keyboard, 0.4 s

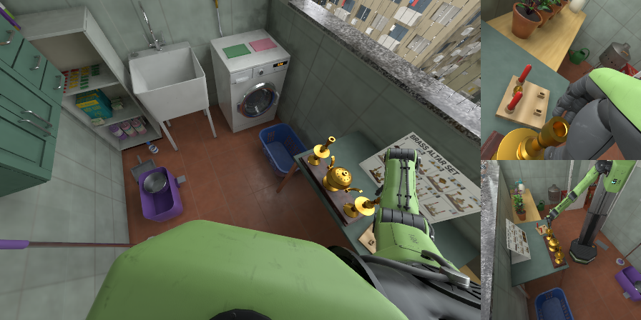R 603 675 175, 0 100 -1, 39 -1 -92, 37, tips 15 21 124, 25 73 125, 7 73 125, -10 41 59. Base. Camera 978, 0 88 48, 100 0 0

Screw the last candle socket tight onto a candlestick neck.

> d1 k5 q45 j4 x4 thumb 0 6 2 index 0 -6 0 middle 0 -5 0 ring 0 0 4
